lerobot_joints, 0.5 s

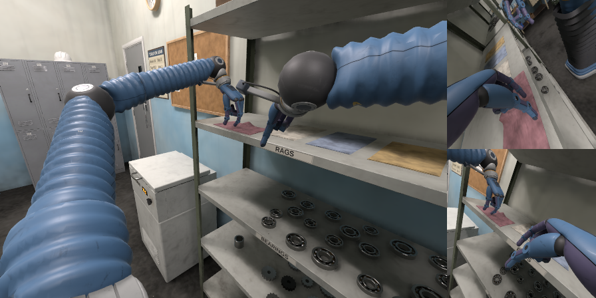R joints 125 3 -89 108 -120 60 -71, 474 399 1413, 17 51 -85, 86 34 37, 25, tips 16 13 144, 15 69 142, 6 35 80, -9 32 70. L joints -22 113 32 76 143 -96 -76, 591 683 1388, 0 3 -100, -17 98 3, 22, tips 16 -14 144, 15 -67 142, 6 -36 79, -9 -31 71. Torso joints 461. Camera 56 81 1552, 60 73 -33, 77 -64 0
{"right_j1.pos": 124.7, "right_j2.pos": 2.5, "right_j3.pos": -88.6, "right_j4.pos": 108.1, "right_j5.pos": -119.9, "right_j6.pos": 60.2, "right_j7.pos": -71.3, "right_grip.pos": 21, "right_thumb_x.pos": 15.7, "right_thumb_y.pos": 12.5, "right_thumb_z.pos": 144.3, "right_index_x.pos": 15.1, "right_index_y.pos": 68.8, "right_index_z.pos": 142.4, "right_middle_x.pos": 6.1, "right_middle_y.pos": 35.5, "right_middle_z.pos": 80.1, "right_ring_x.pos": -8.7, "right_ring_y.pos": 31.6, "right_ring_z.pos": 70.4, "left_j1.pos": -21.6, "left_j2.pos": 112.5, "left_j3.pos": 32.2, "left_j4.pos": 76.0, "left_j5.pos": 143.2, "left_j6.pos": -95.5, "left_j7.pos": -76.0, "left_grip.pos": 19, "left_thumb_x.pos": 16.1, "left_thumb_y.pos": -14.3, "left_thumb_z.pos": 144.5, "left_index_x.pos": 15.0, "left_index_y.pos": -66.8, "left_index_z.pos": 141.9, "left_middle_x.pos": 6.0, "left_middle_y.pos": -35.8, "left_middle_z.pos": 79.3, "left_ring_x.pos": -8.8, "left_ring_y.pos": -31.4, "left_ring_z.pos": 70.9, "t1.pos": 461.0}

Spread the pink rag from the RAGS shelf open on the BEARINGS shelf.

{"right_j1.pos": 124.7, "right_j2.pos": 2.5, "right_j3.pos": -88.6, "right_j4.pos": 108.1, "right_j5.pos": -119.9, "right_j6.pos": 60.2, "right_j7.pos": -71.3, "right_grip.pos": 19, "right_thumb_x.pos": 14.6, "right_thumb_y.pos": 14.9, "right_thumb_z.pos": 144.6, "right_index_x.pos": 15.1, "right_index_y.pos": 68.7, "right_index_z.pos": 142.6, "right_middle_x.pos": 6.4, "right_middle_y.pos": 34.8, "right_middle_z.pos": 80.2, "right_ring_x.pos": -8.7, "right_ring_y.pos": 31.6, "right_ring_z.pos": 70.1, "left_j1.pos": -21.5, "left_j2.pos": 112.6, "left_j3.pos": 32.3, "left_j4.pos": 77.7, "left_j5.pos": 143.3, "left_j6.pos": -94.3, "left_j7.pos": -74.8, "left_grip.pos": 17, "left_thumb_x.pos": 15.0, "left_thumb_y.pos": -15.0, "left_thumb_z.pos": 144.4, "left_index_x.pos": 14.9, "left_index_y.pos": -66.9, "left_index_z.pos": 141.9, "left_middle_x.pos": 6.1, "left_middle_y.pos": -34.7, "left_middle_z.pos": 80.2, "left_ring_x.pos": -9.0, "left_ring_y.pos": -31.4, "left_ring_z.pos": 71.0, "t1.pos": 460.9}
